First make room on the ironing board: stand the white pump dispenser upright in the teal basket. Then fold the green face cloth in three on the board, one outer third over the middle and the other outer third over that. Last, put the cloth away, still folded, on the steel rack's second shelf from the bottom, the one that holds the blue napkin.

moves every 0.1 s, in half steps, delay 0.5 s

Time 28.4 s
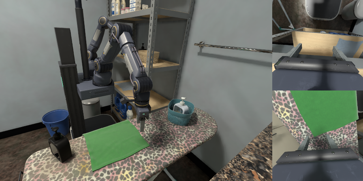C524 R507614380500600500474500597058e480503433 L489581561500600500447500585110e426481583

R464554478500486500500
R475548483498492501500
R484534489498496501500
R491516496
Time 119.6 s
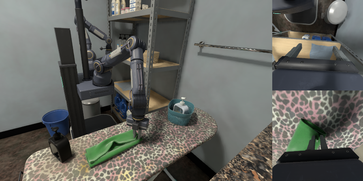C524 R507636389500600500594500465013e500517439 L428580614500600500447500585110e365478595

hold
R500498500
hold
hold
R500498500501500502500
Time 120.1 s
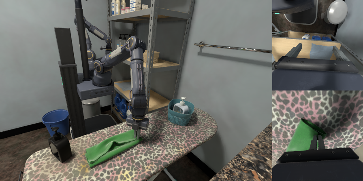C524 R507636389500600500594500465005e500517439 L428580614500600500447500585110e365478595

R501498502500498504500
R505496504502498506500
R508496502503496508500
R509496499504496510500
R510498501504496510500
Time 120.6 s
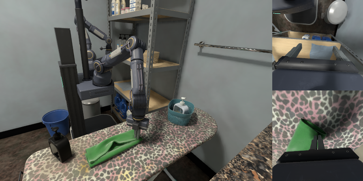C524 R507636389500600500594500465003e500518439 L428580614500600500447500585110e365478595

R508498502503496508500
R507498500503496508500
R508498502503496508500 L498500501
R508500502504496510500
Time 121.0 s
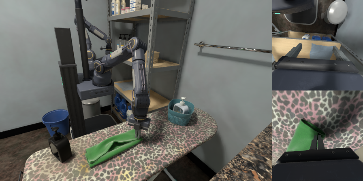C524 R509636390496600501594504467003e502519441 L428580614500600500447500585110e365478595

R508498502503498508500
R506498501502498506500
hold
hold
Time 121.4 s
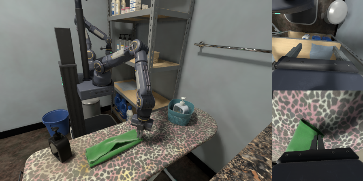C524 R511636389490599503595511470003e505522442 L428580614500600500447500585110e365478595

hold
R502498499500500500515
R503498498
R508496497
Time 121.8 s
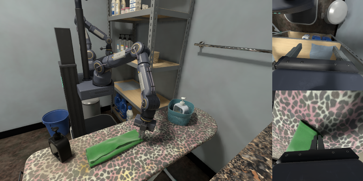C524 R513636390483599505595517472003e507525443 L428580614500600500447500585110e365478595

R510494496500500500522
R512492497
R512492497500500500506
R512488497
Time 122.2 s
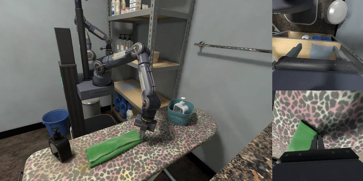C524 R513636390483598505595517472004e507526443 L428580614500600500447500585110e365478595

R511482498499498498506
R503472498500488496500
R494466499498476494503
R487472501500468493500
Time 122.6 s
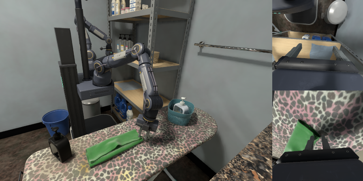C524 R516635389483598505595517472032e508526443 L428580614500600500447500585110e365478595

R486484504500466493500
R483492504500466493500
R482494505500468493503
R480494506501468494500
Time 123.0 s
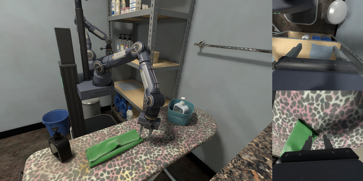C524 R517631388485599504596516478041e507524444 L428580614500600500447500585110e365478595

R477494505501468494500
R478496507503468493500
R477498508503468493503
R474498507500468493500
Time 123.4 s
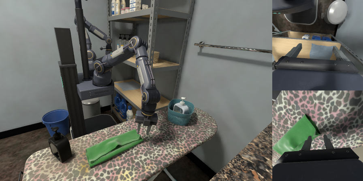C524 R514628389490600500599510504044e502516443 L428580614500600500447500585110e365478595

R471496507500468493500
R472496508501470494500
R474498507501474494500
R478498507502478496500
